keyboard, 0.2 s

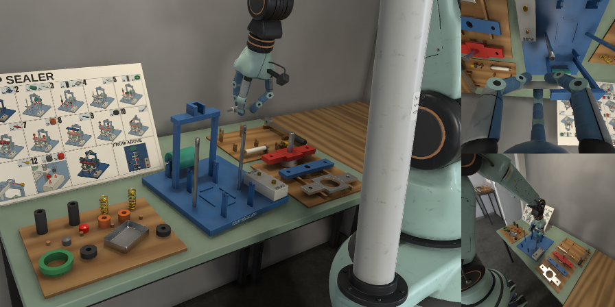R 60 343 997, -12 98 14, -98 -9 -20, 22, tips 0 -21 146, 18 11 146, -14 8 149. Base. Camera 571, 3 43 90, 100 -7 0

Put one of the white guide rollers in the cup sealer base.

> a19 s20 x15
